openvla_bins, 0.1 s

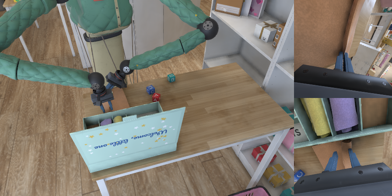R -220 60 1284, 16 70 70, -95 31 -8, 34. L -255 -44 1433, -66 66 36, -70 -37 -61, 4. Base. Camera 962, -4 -73 -68

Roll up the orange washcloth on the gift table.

124 128 128 128 129 127 78 128 128 128 128 128 128 4 128 128 128
